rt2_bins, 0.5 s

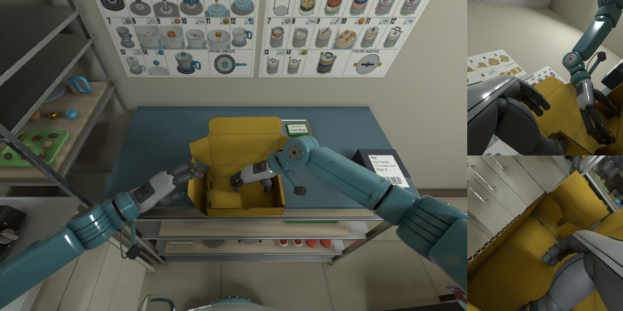R 457 -56 17, 7 0 -100, 5 100 1, 75, tips 15 2 125, 21 90 125, 4 94 126. L 403 108 141, 53 -57 -63, -34 54 -77, 52, tips 15 -13 124, 21 -80 125, 4 -81 125. Base. Head 0 52. Camera 115 0 622, 62 0 -79, 0 -100 0

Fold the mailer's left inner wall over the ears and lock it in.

0 128 128 129 128 128 128 84 129 138 128 127 120 128 128 118 128 128 116 131 128 130 126 121 128 128 128 128 128 128 128 128 128 128 128 128 128 128
